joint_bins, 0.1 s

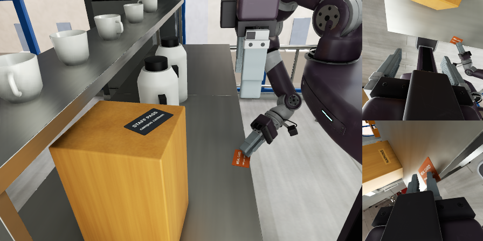R joints 55 67 60 94 -71 -63 43, 261 -150 24, 65 54 -53, -41 -34 -85, 21. L joints -12 0 -2 129 0 53 11, 322 134 393, 0 0 -100, 0 -100 0, 94. Torso joints 893. Camera 376 530 546, 12 -85 -52, -99 -12 -4

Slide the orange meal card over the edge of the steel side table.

128 128 128 128 128 128 128 60 128 128 128 128 128 128 128 255 128
